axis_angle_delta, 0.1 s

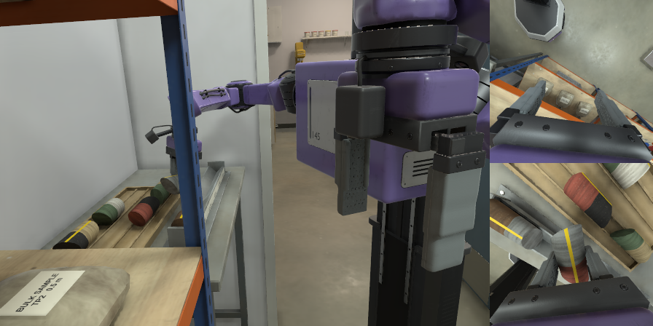R 404 -292 106, 11 -5 -99, 44 -89 10, 51. L 329 400 270, 0 0 -100, 0 100 0, 94. Base. Camera 527 618 403, -30 -91 -27, -94 33 -5

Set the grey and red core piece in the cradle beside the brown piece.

right position: -1.2 1.1 0.1; rotation: -0.10 0.08 0.99 12.1; gripper: 4.1
left position: 0.0 0.0 0.0
base: 0.0 0.0 0.0
